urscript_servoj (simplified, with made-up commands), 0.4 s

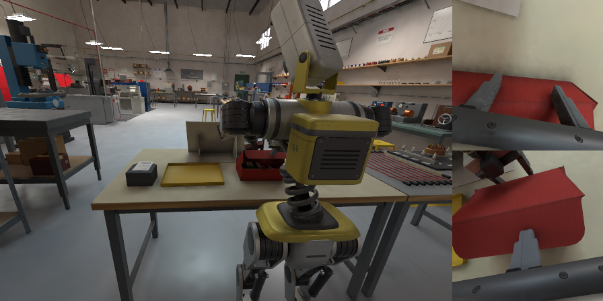R joints 67 25 -84 132 33 -101 95, 379 -27 167, 59 10 -80, 6 -100 -8, 0. L joints 69 3 -72 43 76 -76 36, 568 5 60, 0 -26 -97, 1 -97 26, 77. Torso joints 442. Base. Camera -512 311 485, 94 -10 -32, -9 -99 5
right: servoj([1.1628, 0.4305, -1.4724, 2.2957, 0.5815, -1.7653, 1.6518])
right: rq_move(255)
left: servoj([1.2010, 0.0542, -1.2585, 0.7514, 1.3218, -1.3328, 0.6345])
left: rq_move(77)
set_torso([0.442])
set_base([0.000, 0.000, 0.0000])

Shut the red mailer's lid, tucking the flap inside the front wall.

right: servoj([1.0802, 0.4339, -1.7366, 2.2565, 0.0652, -1.7006, 1.7386])
left: servoj([1.2012, 0.0534, -1.2585, 0.7497, 1.3219, -1.3325, 0.6337])
set_base([0.000, 0.000, -0.0003])
